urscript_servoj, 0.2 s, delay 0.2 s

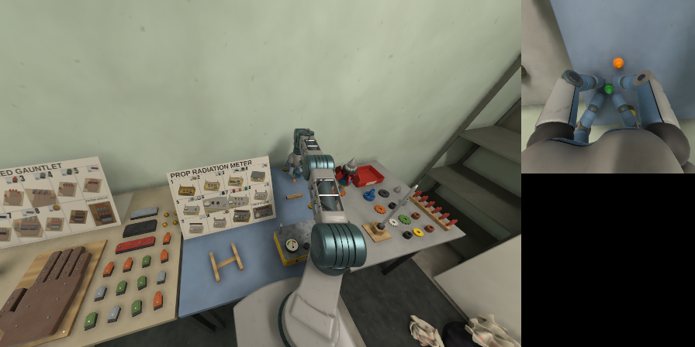R joints 44 -29 70 34 0 76 -52, 708 -250 18, 0 0 -100, 79 62 0, 28, tips 0 -23 157, 24 0 158, 0 24 158, -24 0 158. Torso joints 592. Base. Camera 20 142 725, 71 -19 -68, -25 -97 0
servoj([0.7615, -0.5087, 1.2249, 0.5894, -0.0080, 1.3278, -0.9121])
rq_move(210)
set_thumb([0.000, -0.023, 0.157])
set_index([0.024, 0.000, 0.158])
set_middle([0.000, 0.024, 0.158])
set_ring([-0.024, 0.000, 0.158])
set_torso([0.592])
set_base([0.000, 0.000, 0.0000])

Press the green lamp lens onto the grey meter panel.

servoj([0.7585, -0.5055, 1.2290, 0.5873, -0.0081, 1.3265, -0.9128])
rq_move(236)
set_thumb([0.000, -0.015, 0.157])
set_index([0.014, 0.000, 0.158])
set_middle([0.000, 0.015, 0.158])
set_ring([-0.015, 0.000, 0.158])
set_base([0.000, 0.000, 0.0003])
